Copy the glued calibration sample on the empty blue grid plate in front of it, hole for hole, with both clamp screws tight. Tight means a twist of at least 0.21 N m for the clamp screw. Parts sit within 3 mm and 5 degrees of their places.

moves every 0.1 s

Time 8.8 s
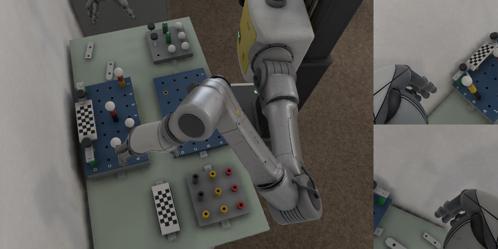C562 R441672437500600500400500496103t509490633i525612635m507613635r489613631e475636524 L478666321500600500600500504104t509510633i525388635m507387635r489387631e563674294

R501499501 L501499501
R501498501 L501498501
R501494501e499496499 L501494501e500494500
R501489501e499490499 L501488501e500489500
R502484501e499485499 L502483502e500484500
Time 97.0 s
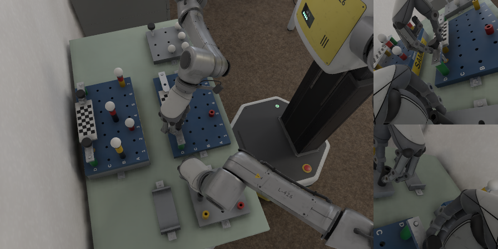C562 R492712362500600502436501423022t515529634i526567636m507569635r489545564e503674469 L506719320500600500565500424013t516465634i526437636m506436635r489455564e599647267

R501499501500504500500t500502500i500499500 L501487502
R501499501500502500500t500499500i500501500m500501500 L501481503
R501498502500499500500 L502478507500501500500e496488499
R501492502500498500500t500499500i500501500m500501500 L506480520500502500500e494491500
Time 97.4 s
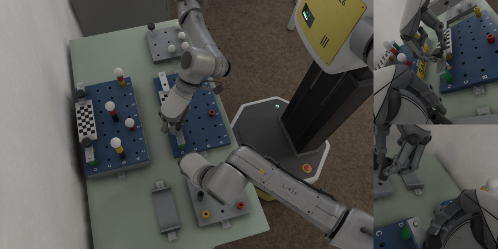C562 R492712362500600502434502424025t515528635i526569636m507570635r489545564e503675468 L507711323500600500564500423013t516465634i526437636m506436635r489455564e599643266

R500485503500498500500t500499500i500501500m500501500 L510485534500502500500
R498480513t500497500i500503500m500503500e493487511 L513491544500502500500
R495480525t499494500i499508500m500506500r500499502e493487523 L514496549500503500500
R491485538499501500500t499494500i499510500m500507500r500499505e496491536 L514500550500503500500
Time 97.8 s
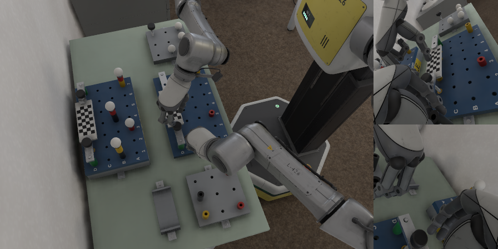C562 R490704369500600502435501424035t514523635i526575636m507575635r489545565e500670473 L512709341500600500561500421013t516465634i526437636m506436635r489455564e595645267

R489491548t500497500m500505500r500499505 L514503547500503499500
R489495552500501499500r500499504 L512508540500503499500
R489497552m500501500r500499503 L509512530
R488499552500501500500t500501500i500499500 L506514517501502501500
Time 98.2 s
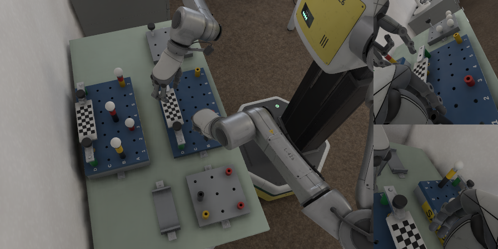C562 R485702391500600501434501425041t514522635i525580636m507579635r489543571e502668494 L516713356501600500558499419013t516465634i526437636m506436635r489455564e589655271

R488499553500501500500r500500501 L503514507
R488500553501502500500e514485550 L501509502
R488500553
R489500552500501499500
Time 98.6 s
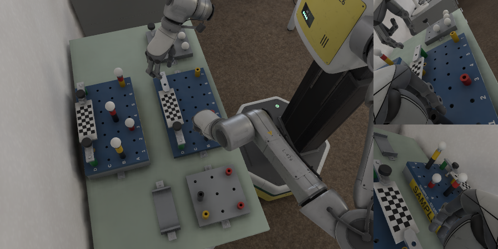C562 R479703413500600501433501426040t514522635i525579636m507579635r489543571e509663517 L516716357500600500558500418013t516465634i526437636m506436635r489455564e590658272

R489499552
R489499552500501500500
R488500552500502500500
R488500552
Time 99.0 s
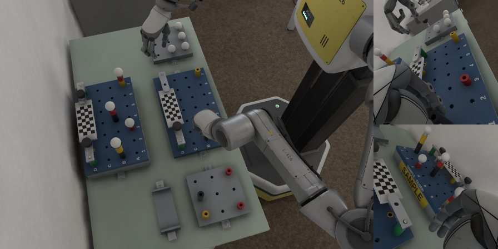C562 R474703436500600500432500427040t514522635i525579636m507579635r489543571e519654536 L516716357500600500557500418013t516465634i526437636m506436635r489455564e590658272

R488499552500501500500
R489499551500501500500 Lt500493499
R489500552 L501499500499500500500t500493499
R489503551500502500500 Lt500493498
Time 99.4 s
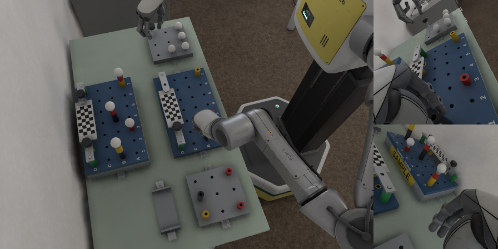C562 R469703458500600500431500428040t514522635i525579636m507579635r489543571e531642550 L516716357500600500557499418013t516465635i526437636m506436635r489455564e589658272

R489504548e520474517 Lt500493498
R491507541 Lt500494498
R493510533 Lt500494498
R497514519500501500500 Lt500494498
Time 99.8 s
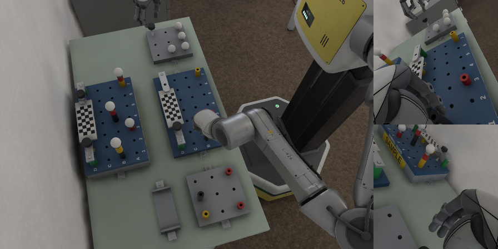C562 R465707475500600500430500429040t514522635i525579636m507579635r489543571e539634556 L516716357500600499557499418013t516465634i526437636m506436635r489455564e589658272

R500514507 Lt500493499
R501509501 Lt500493499
R501502500 Lt500493499
Lt500493498
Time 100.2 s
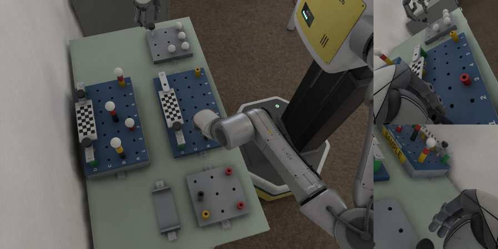C562 R465710475500600499429500429040t514522635i525579636m507579635r489543571e540635556 L516716357500600499557499418013t516465635i526437636m506436635r489455564e589658272

Lt500493498
Lt500493498
Lt500494498
R501499499 L501499499t500494498
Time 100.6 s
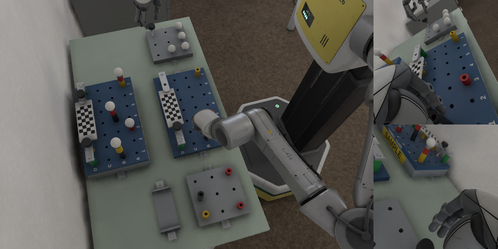C562 R465710475500600500429500429040t514522635i525579636m507579635r489543571e540635556 L516716357500600499557499418013t516465634i526437636m506436635r489455564e589658272

R501499498 Lt500493498
L501499499t500493499
Lt500493499
Lt500493498
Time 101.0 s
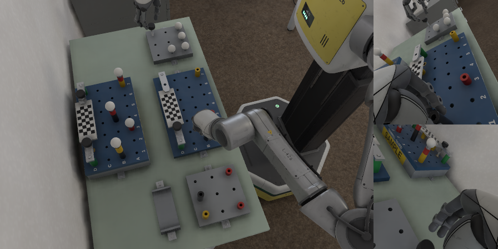C562 R465710475500600500429500429040t514522635i525579636m507579635r489543571e539636556 L516716357500600499557499418013t516465635i526437636m506436635r489455564e589658272

Lt500493498
R501501499 L502500500t500493498
R501504499501500500500 L503502500t500494498
R501507500t501505500i500494500m500496500 L503503500t500494498
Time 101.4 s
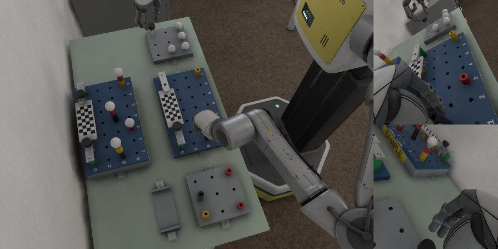C562 R464712475500600500429500429039t514523635i525578636m507579635r489543571e539637556 L517717357500600499558499418013t516465634i526437636m506436635r489455564e590658272

R502509500t501506500i500492500m500495500 L502503500t500493498
R502508500t501506500i500492499m500495500 L501503500t500493499
R501507500t501505500i500492499m500495500 L501505500t500493499
R500504500t501505500i500493500m500495500 L501506500t500493498
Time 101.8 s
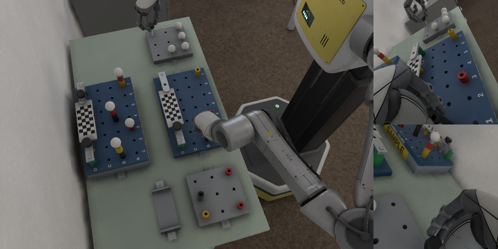C562 R465715475500600500429501429025t515529635i526569635m507573636r489543571e539639556 L517718357500600499557499418013t516465635i526437636m506436635r489455564e590659272

R501501499t500500499i500501500m500494500 L501507500t500493498
Rt500504499i500500499m500498499 L501506499t500493498
Rt501507498i500498499r500500497 L501503499t500493498
R501499500t501506499i500498500m500500499 Lt500493498
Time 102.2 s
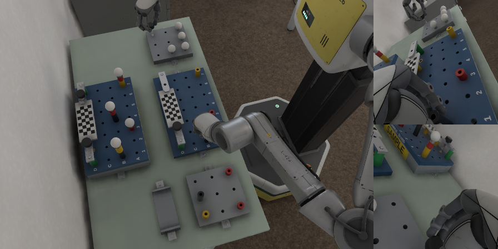C562 R465716475500600500429501429022t515530634i526567635m507572636r489543570e539640556 L517721357500600499557499418012t516465634i526437636m506436635r489455564e590661273

Rm500497499r500500497 Lt500494498
Rr500501497 Lt500494498
Lt500493499
Lt500493499
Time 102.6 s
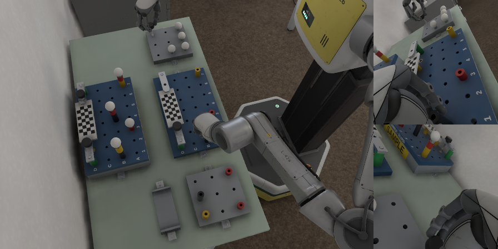C562 R465716475500600500429501429022t515531634i526567635m507572636r489544566e539640556 L517721357500600499557499418013t516465634i526437636m506436635r489455564e590661273

R501495500 L501500500500499500500t500497499i499502499m500501500
R501488500 L501500500500497500500t500500499i500501500m500501500
R501481499500499500500 L501500500500497500500t500501500i500499500m500499500
R501477499500497500500t500504499i499498499r500500499 L502500500500499500500
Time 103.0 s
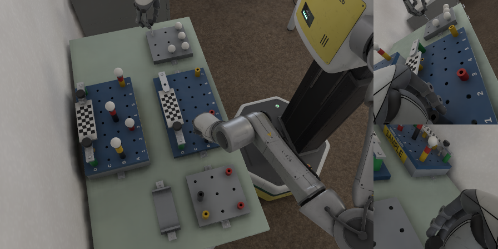C562 R465710475500600500430500428022t515531634i526567635m507572636r489544566e539637556 L517721357501600499560499420015t516467635i526436636m506435635r489455564e591662273

R501475497500491500500t500504499 L501496499500502500500t500501500i500499500m500498500
R499473493500483500500 L501488499i500498500
R497475486500476500500t500505499r500501499 L501482500501500500500t499504500i500495500m500495500
R496477479500473500500t500506499 L501480500500496500500t499507500i500490500m500492500r500501504
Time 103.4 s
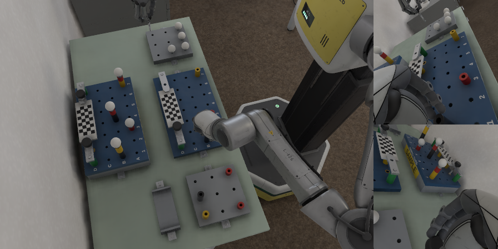C562 R463700471500600501452500412022t515530634i525567635m507572636r489545564e536629554 L517716357501600500560499420022t515470635i526432636m506431635r489456564e590659272

R495480474500471499500t500506499 L500480500500491500500t500501500i500496500m500498500
R495483470500471499500t500505499r500500499 L499482500500486500500t500502500i499496500m500497500r500501505
R496486468500471499500 L498483501500483500500t499505500i499495500m500495500
R497489468500470500500 L496484501500482500500t499507500i500493500m500492500r500500503
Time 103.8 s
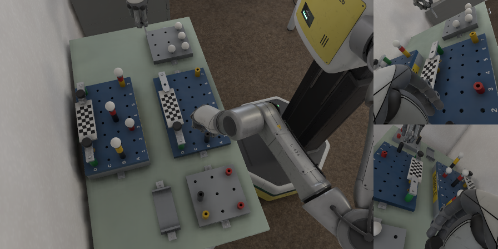C562 R461694458500600501494501400022t515531634i525567635m507572636r489545564e524632545 L516708357501600500575499434034t514475635i525425636m506425635r489457570e591659272

R497491467500470500500 L494484501500482501500
R498493467500471499500 L492485501500482501500
R500493467500471499500 L490487502500482500500
R503494467500471500500e470507458 L488489503500482500500
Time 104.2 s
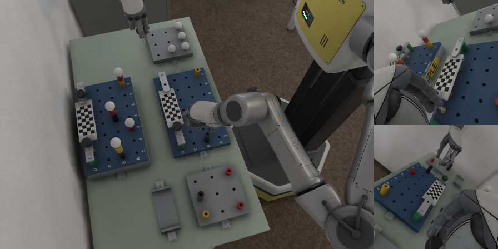C562 R460691444500600500537500407022t515531634i525567635m507572636r489545563e510638530 L511702358501600501590500457041t514478635i526421636m506421635r489457571e587664275

R505495467500472500500e472503457 L487491504500482500500
R508496467501472500500 L486492503499482500500
R510497468501471500500t500505499 L486494503499482500500
R512497469500471500500t500505499 L485496504499482501500
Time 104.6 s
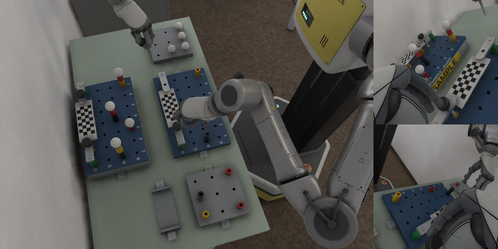C562 R464690430500600500573500432022t515531634i525567635m507572636r489545563e500640512 L505699359501600501599499484041t514478635i526421636m506420635r489457571e578668281

R514498470500472500500t499505499m500496499 L485497504499482501500
R516499471500472500500t499505499 L485498504500482500500
R518499472500471500500t499505499 L485499504500483500500
R519499473500471500500t499505499 L485500504499483500500
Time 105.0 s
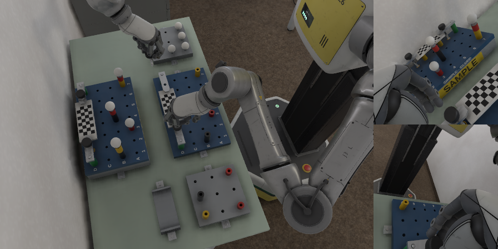C562 R470690418500600500595500469022t515531634i525567635m507571636r489545563e494641495 L498699360501600501599499511041t514478635i526421636m506420635r489457571e569673289

R521501473501472500500t499505499e491492459 L486503503499482500500
R521503474501472500500t499505499e491479460 L487506503499482500500e482507520
R518505478500474500500t499505499e494480464 L491509503499484501500
R515508483500477500500t499505499e497486470 L495510502499487501500
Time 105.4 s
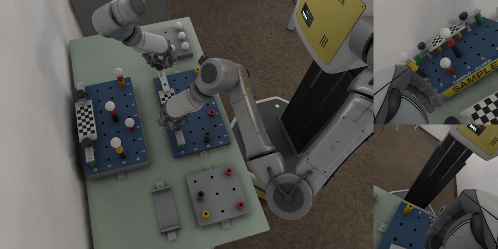C562 R478692407500600500600500509022t515530634i525567635m507571636r489545563e491635479 L492702361500600501594499535041t514478635i526421636m506420635r489457571e562677297

R511512489500483500500t499505499e498492475 L498511501499490500500
R506513495500490500500t499505499 L500511501500494500500
R502510499t499505499 L501508501
R501504501500499500500t499505499
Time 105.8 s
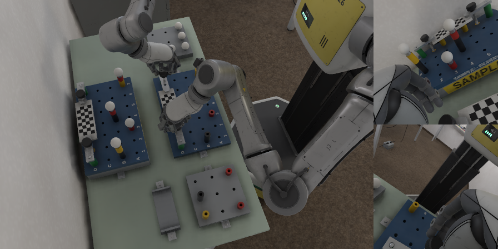C562 R480697405501600501597499522022t515530634i525566635m507571636r489545563e490634473 L492706361500600501591499542041t514478635i526421636m506420635r489457571e562680300

R501500501t499505499 L501500501499500500500
Rt499505499 L501499501
Rt499505499
Rt499505499
Rt499505499i500499500
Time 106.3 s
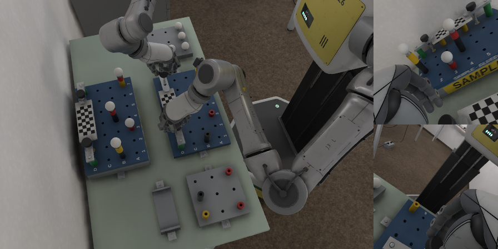C562 R480697405500600501597499523022t515530634i525566635m507571636r489545563e490635473 L492707362501600500591499542041t514478635i526421636m506420635r489457571e562680301

R501499502t499505499
Rt499505499
Rt499505498m500496498
Rt499505498
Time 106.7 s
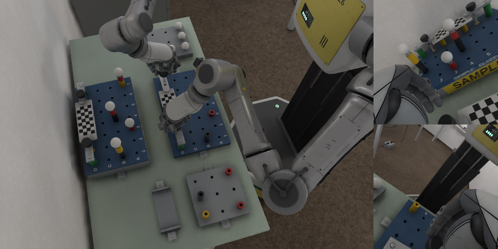C562 R480697405500600501597499523022t515531634i525567635m507571636r489545563e490635473 L492707362501600500591499542041t514478635i526421636m506420635r489457571e562680301

Rt499505499
R501499501499500500500t499505500m500497499 L501500500
R501499504496500500500t499505499 L501503501
R501499507493500499500t499506499 L501506501500499501500t501496500i500503500m500502500
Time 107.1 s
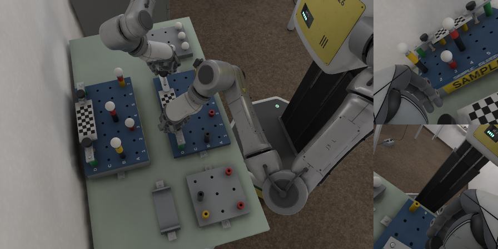C562 R480697406501600497597500522022t515530634i525566635m507571635r489545563e491635475 L492708362500600500590500543041t514478635i526421636m506421635r489457571e562680301

R501500506494500499500t499505499 L502508501t501492500i500506500m500505500
R501502503t499505499 L502509501i500506500
R501503500t499505499 L501509500t501494500i500506500m500505500
R501503500t499505499 L501507500t501495500i500506500m500505500
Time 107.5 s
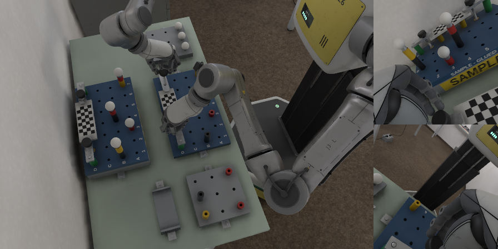C562 R480698407501600493597500522022t515530634i525566635m507572635r489545563e491636478 L492711362500600500590500543028t515471635i526428636m506426635r489457571e563683301

R501504500t499505499 L501503500t500500499i500507500m500505500
R501504501t499505499 Li499501499m500505500
R501503501t499505499 Lm500505500
Rt499505499 Li499503499m501500500
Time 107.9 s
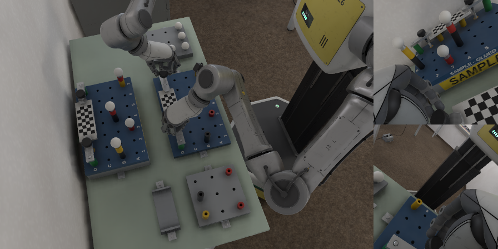C562 R480700407502600493597500522022t515530634i525566635m507571635r489545563e491638478 L492712362500600500590500543025t515472634i526430635m506432636r489457571e564683301

R502499500t499505499 Lt500495499i499507499m500501499r500500499
Rt499505499 Lr500500497
Rt499505499 Lt500496500i500506499
Rt499505499 Lt500496499r500500497
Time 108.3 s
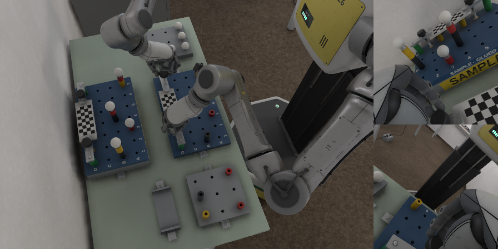C562 R480700407501600493597500522022t515530634i525566635m507572635r489545563e491638478 L492712362500600500590500543024t515471634i526431636m506431635r489457568e564683301

Rt499505499 Lt500495499i499506499m500502499r500500497
R501503500t499505499 Lt500495499
R501508500t499505499 Lt500495499r500499498
R501513501t499505499 Lt500495499r500499498
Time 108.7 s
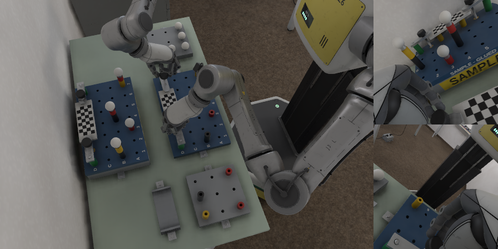C562 R480703407502600493597500523022t515530634i525566635m507572635r489545563e491639478 L492712362500600500590500543023t515470634i526431636m506431635r489456565e564683301

R501516501t499505499
R501517500t499505499e501508494
R501515500t499505499
R501511500t499505499
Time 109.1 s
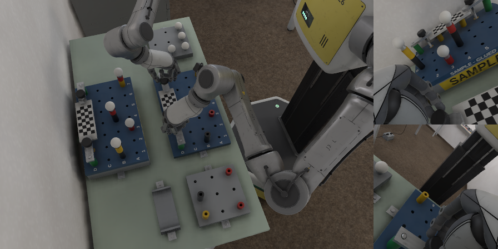C562 R480710407502600493597500522022t515530634i525566635m507572635r489545563e492642477 L492712362500600500590500543023t515470634i526431636m506431635r489456564e564683301

R501507501t499505499
R501504501t499505499
R501502500t499505499
Rt499505499
Rt499505499
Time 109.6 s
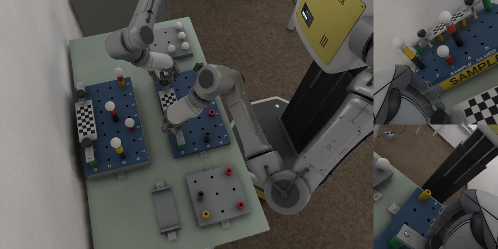C562 R480712407501600493597500522022t515531634i525567635m507572635r489545563e492644476 L492712362500600500590500543023t515470634i526431636m506431635r489456564e564683301

Rt499505499
Rt499505499
R502500500501502500500t499507498i500498499m499496498 L501499500500503500500t500493499i499507498r500499500
R502500500504515501500t499512496i499495498m499493497 L501499500500515500500t500488497i498509497m500505498r500499499
R502500499506530501500t500516495i499493498m500491497r500501499 L501499500500530500500t501483495i498511496m500507497r500499498e513480473
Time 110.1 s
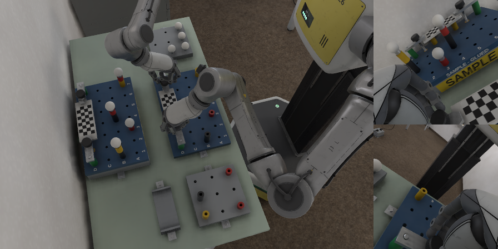C562 R480712407500600497600500507020t515532634i525566635m506571635r489545563e492644477 L492712362500600500596500529022t515470634i526432636m506432635r489455563e565681299

R501499500504544500500t500516495r500501498 L502499500500545500500t501483496r500499498
R500499500501554500500t499515496r500501498e506500544 L502500500500555500500t501484496m500506498r500499498
R500500501500559500500t499515496 L502499500501559500500t500484496i498511497
R499500501499559500500t499514496r500500499e513496554 L502499500502559500500t500485496r499500499
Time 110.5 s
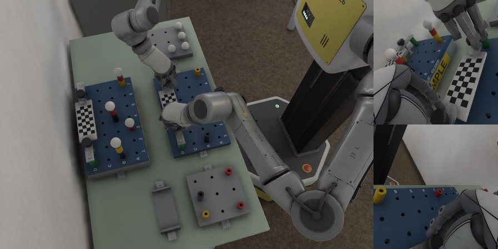C562 R480712407499600501581501442020t516533634i526566635m507572635r489546561e494643494 L492712362500600499592499460021t515469634i526431636m506431635r489454561e571666284

R498500502498555501500t499513496m499490496 L501499500502555500500t500485496e488443485
R497500502498551501500t499513496i498492497m499489496 L501500500501550500500t500486495m500508497r500500499
R497500502499548501500t499512496i498491497e513502531 L501500499501547499500t500486495
R498500502499546501500t499512497e519532528 L501500499501546499500t500486496i498512496
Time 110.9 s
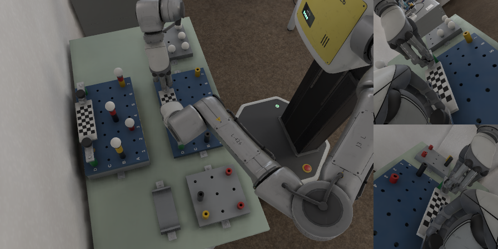C562 R481712406500600501510501400020t516534633i527568635m507573635r489546561e500641511 L492712362499600500531500405021t516468633i526430636m506431635r489454560e564645281

R498500502498546501500t498511497e526563520 L501499500500547499500t500486496
R497500502499552502500t498511497e527570509 L502499500500551499500t500486496
R497500503500558502500t499512497 L502499500500557499500t500486496
R496500503500560502500t499512497 L502499500499560499500t499486496
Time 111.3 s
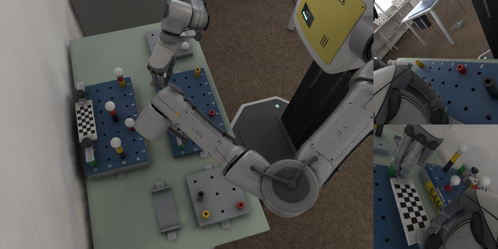C562 R481712406501600499437500423020t516533634i527568635m507573635r489546561e509667515 L492712362499600501454501411021t516468633i526431636m506431635r489454560e551645292

R496500504501559501500t499510498i498492498m499491497 L502499500499558499500t499489497i498510498m500507498
R497500505501552501500t500504499i499497499m500497499 L501499500499550499500t500496499i500503499m500502499e469497540
R498500505502540502500t500501499i499500500m500501500 L501499500498539500500t500499500i500499500m500499500
R499500504502511502500i499500499m500503500 L501499500498510500500t500499500i500498500
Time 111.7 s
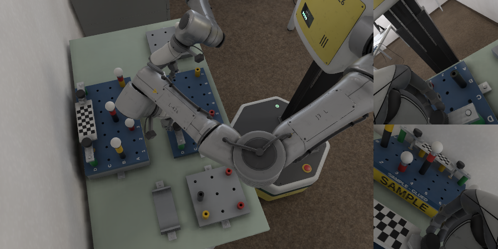C562 R480712406500600498403500477024t515530634i527571636m507571635r489546561e512682500 L492712362500600501409500458024t515470634i526430636m506430635r489454560e538645307

R500500501502481501500t500502499i500499499 L502499500499480500500t500500499m500499500
R501499500501458501500t500502499i500499499m500503500 L502499500499458500500t500500499i500499500e520502473
R502499499501445500500t500499500i500501500m500503501 L501499500500446500500t500502500i500497500m500498500
R502499500500440500500t499495500i499506500m500505500r500499503 L501499500501441500500t499506500i500493499m500494499r500501503e537501459
